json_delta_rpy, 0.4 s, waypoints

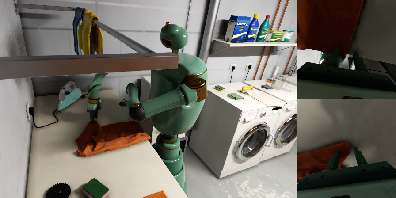R 496 -149 931, 3 0 -100, -55 -83 -2, 45. L 254 -84 932, -4 0 -100, 2 -100 0, 44. Base. Camera 686 967 1638, -41 -80 -44, -91 41 9

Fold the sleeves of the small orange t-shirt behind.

{"right": {"position": {"x": -0.7, "y": -0.9, "z": -16.5}, "rotation": {"roll": 0.0, "pitch": -0.1, "yaw": 0.1}}, "left": {"position": {"x": 0.2, "y": 1.6, "z": -16.8}, "rotation": {"roll": -0.1, "pitch": 0.0, "yaw": 0.0}}, "base": {"forward": -0.1, "left": 0.1, "turn_left": 0.0}}
